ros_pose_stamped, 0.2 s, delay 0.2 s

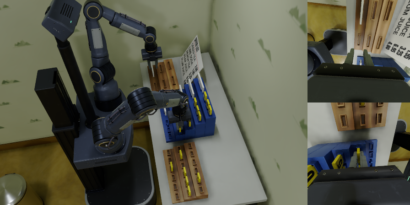R 423 -122 91, 0 0 -100, -100 0 0, 7. L 344 269 183, 0 0 -100, 100 0 0, 28. Base. Camera 267 -1039 1370, 3 66 -75, 99 -13 -8
right_pose: {position: {x: 0.4229, y: -0.1219, z: 0.0913}, orientation: {x: 0.708, y: -0.706, z: -0.002, w: 0.001}}
right_gripper: {position: 0.0069}
left_pose: {position: {x: 0.3438, y: 0.2689, z: 0.1834}, orientation: {x: -0.707, y: -0.707, z: 0.001, w: 0.001}}
left_gripper: {position: 0.0282}
base: {forward: 0.0000, left: 0.0000, turn_left: 0.000}

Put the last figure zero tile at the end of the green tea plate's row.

right_pose: {position: {x: 0.4235, y: -0.1225, z: 0.0908}, orientation: {x: 0.708, y: -0.706, z: 0.001, w: -0.001}}
right_gripper: {position: 0.0254}
left_pose: {position: {x: 0.3439, y: 0.2686, z: 0.1834}, orientation: {x: -0.707, y: -0.707, z: 0.001, w: 0.002}}
